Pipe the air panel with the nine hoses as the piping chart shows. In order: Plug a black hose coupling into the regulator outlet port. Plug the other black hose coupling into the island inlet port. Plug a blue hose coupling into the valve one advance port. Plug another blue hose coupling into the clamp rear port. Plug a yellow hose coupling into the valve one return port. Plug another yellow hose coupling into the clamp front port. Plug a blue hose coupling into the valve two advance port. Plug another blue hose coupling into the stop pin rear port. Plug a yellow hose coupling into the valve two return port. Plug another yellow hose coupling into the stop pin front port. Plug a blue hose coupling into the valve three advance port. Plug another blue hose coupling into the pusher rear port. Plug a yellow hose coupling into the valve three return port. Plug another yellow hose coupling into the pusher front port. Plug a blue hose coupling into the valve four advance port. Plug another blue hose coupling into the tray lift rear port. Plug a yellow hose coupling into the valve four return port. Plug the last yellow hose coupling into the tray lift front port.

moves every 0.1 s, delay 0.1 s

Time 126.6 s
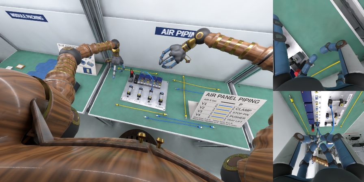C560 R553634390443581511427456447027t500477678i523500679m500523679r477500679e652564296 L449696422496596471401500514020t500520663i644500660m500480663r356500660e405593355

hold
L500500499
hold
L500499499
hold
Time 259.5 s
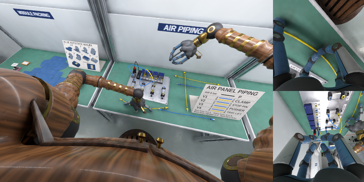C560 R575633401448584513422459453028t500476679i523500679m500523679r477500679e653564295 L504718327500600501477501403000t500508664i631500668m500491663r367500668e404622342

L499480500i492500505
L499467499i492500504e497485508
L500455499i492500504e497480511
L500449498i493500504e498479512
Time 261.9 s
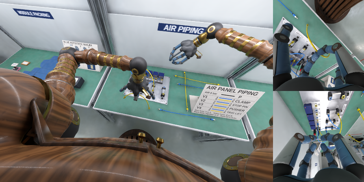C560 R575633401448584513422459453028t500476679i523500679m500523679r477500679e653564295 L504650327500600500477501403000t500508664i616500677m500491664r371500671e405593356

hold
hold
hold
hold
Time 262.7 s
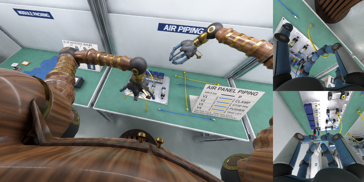C560 R575633401448584513422459453028t500476679i523500679m500523679r477500679e653564295 L504650327500600500477501403000t500508664i616500677m500491664r371500671e405593356

hold
hold
hold
hold
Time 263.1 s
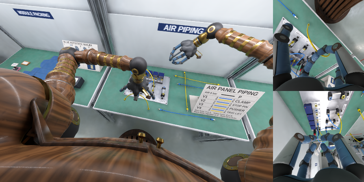C560 R575633401448584513422459453028t500476679i523500679m500523679r477500679e653564295 L504650327500600500477501403000t500508664i616500677m500491664r371500671e405593356

hold
hold
hold
hold
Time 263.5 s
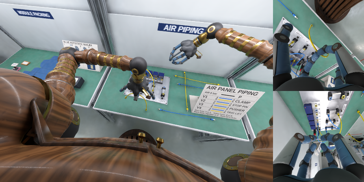C560 R575633401448584513422459453028t500476679i523500679m500523679r477500679e653564295 L504650327500600500477501403000t500508664i616500677m500491664r371500671e405593356

hold
hold
hold
hold
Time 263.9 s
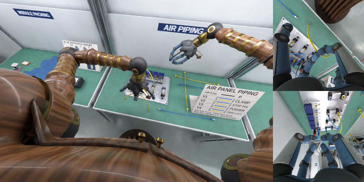C560 R575633401448584513422459453028t500476679i523500679m500523679r477500679e653564295 L504650327500600500477501403000t500508664i616500677m500491664r371500671e405593356

hold
hold
hold
hold
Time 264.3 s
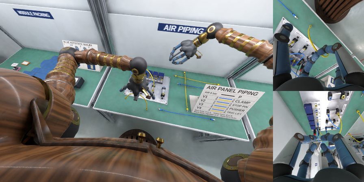C560 R575633401448584513422459453028t500476679i523500679m500523679r477500679e653564295 L504650327500600500477501403000t500508664i616500677m500491664r371500671e405593356

hold
hold
hold
hold
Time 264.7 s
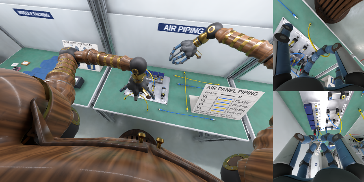C560 R575633401448584513422459453028t500476679i523500679m500523679r477500679e653564295 L504650327500600500477501403000t500508664i616500677m500491664r371500671e405593356

hold
hold
hold
hold
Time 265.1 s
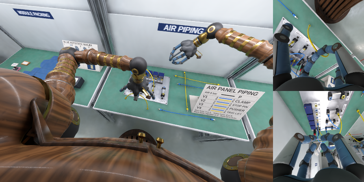C560 R575633401448584513422459453028t500476679i523500679m500523679r477500679e653564295 L504650327500600500477501403000t500508664i616500677m500491664r371500671e405593356

hold
hold
hold
hold
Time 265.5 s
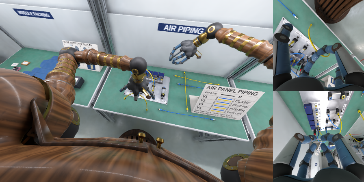C560 R575633401448584513422459453028t500476679i523500679m500523679r477500679e653564295 L504650327500600500477501403000t500508664i616500677m500491664r371500671e405593356

hold
hold
hold
hold
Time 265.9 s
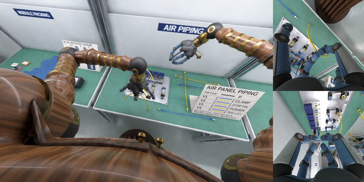C560 R575633401448584513422459453028t500476679i523500679m500523679r477500679e653564295 L504650327500600500477501403000t500508664i616500677m500491664r371500671e405593356

hold
hold
hold
hold
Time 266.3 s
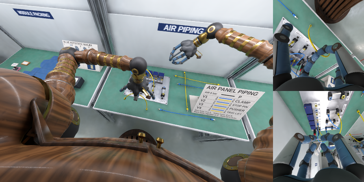C560 R575633401448584513422459453028t500476679i523500679m500523679r477500679e653564295 L504650327500600500477501403000t500508664i616500677m500491664r371500671e405593356

hold
hold
hold
hold
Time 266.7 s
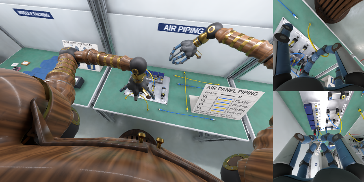C560 R575633401448584513422459453028t500476679i523500679m500523679r477500679e653564295 L504650327500600500477501403000t500508664i616500677m500491664r371500671e405593356

hold
hold
hold
hold
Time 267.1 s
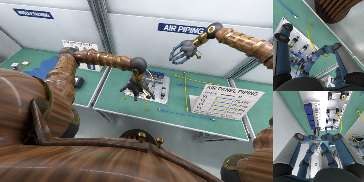C560 R575633401448584513422459453028t500476679i523500679m500523679r477500679e653564295 L504650327500600500477501403000t500508664i616500677m500491664r371500671e405593356

hold
hold
hold
hold
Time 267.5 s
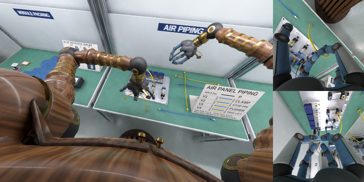C560 R575633401448584513422459453028t500476679i523500679m500523679r477500679e653564295 L504650327500600500477501403000t500508664i616500677m500491664r371500671e405593356

hold
hold
hold
hold
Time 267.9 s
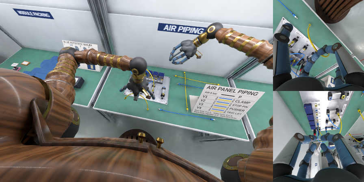C560 R575633401448584513422459453028t500476679i523500679m500523679r477500679e653564295 L504650327500600500477501403000t500508664i616500677m500491664r371500671e405593356

hold
hold
hold
hold
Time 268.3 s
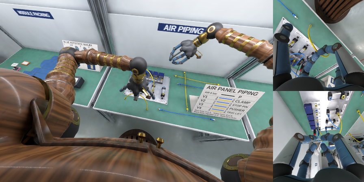C560 R575633401448584513422459453028t500476679i523500679m500523679r477500679e653564295 L504650327500600500477501403000t500508664i616500677m500491664r371500671e405593356

hold
hold
hold
hold
